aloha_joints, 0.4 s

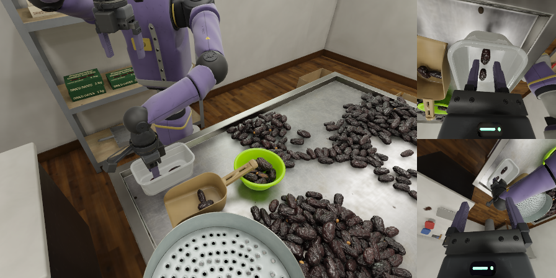R joints 115 2 -79 77 -71 106 -100, 323 57 342, 0 0 -100, 0 100 0, 68. L joints 73 25 -88 71 -105 77 3, 416 103 47, -1 0 -100, -70 -71 0, 25. Torso joints 430. Camera 792 362 536, -72 -19 -66, -21 98 -4
[1.267, 0.440, -1.543, 1.234, -1.841, 1.352, 0.044, 0.37, 1.999, 0.041, -1.375, 1.352, -1.242, 1.845, -1.747, 1.00, 0.430]

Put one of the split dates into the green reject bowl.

[1.222, 0.409, -1.557, 1.161, -1.864, 1.292, 0.014, 0.37, 1.999, 0.041, -1.375, 1.352, -1.242, 1.845, -1.747, 1.00, 0.430]
